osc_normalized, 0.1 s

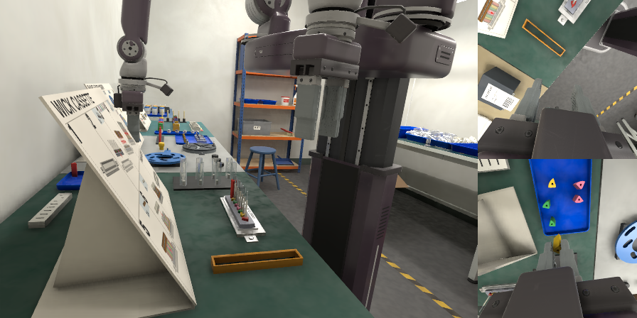R 384 -322 136, 1 0 -100, -31 -95 0, 13. L 267 191 232, 0 0 -100, -100 -8 0, 50. Base. Camera 607 459 284, -58 -78 -24, -81 58 6

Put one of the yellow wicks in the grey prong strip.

[-0.096, 0.057, 0.005, -0.001, 0.012, -0.094, 0.79, 0.000, 0.000, 0.000, 0.000, 0.000, 0.000, -0.07, 0.000, 0.000, 0.000]
